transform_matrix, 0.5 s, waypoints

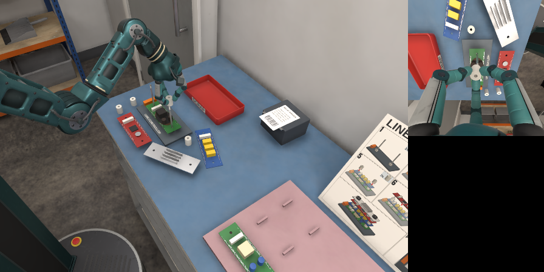R 422 345 159, 1 0 -100, -100 -8 -1, 16, tips 0 -17 151, 14 8 151, -14 8 151. Base. Camera 556 -391 790, -2 67 -74, 100 2 -1
matrix: 0.081 -0.997 0.008 0.422 -0.997 -0.081 0.004 0.345 -0.003 -0.008 -1.000 0.159; gripper: 0.016; thumb: 0.000 -0.017 0.151; index: 0.014 0.008 0.151; middle: -0.014 0.008 0.151
base: 0.000 0.000 0.000

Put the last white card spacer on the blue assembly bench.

matrix: 0.369 -0.929 0.000 0.458 -0.929 -0.369 0.001 0.415 -0.001 0.000 -1.000 0.138; gripper: 0.001; thumb: 0.000 -0.008 0.148; index: 0.002 0.001 0.145; middle: -0.003 0.002 0.146
base: 0.000 0.000 0.001
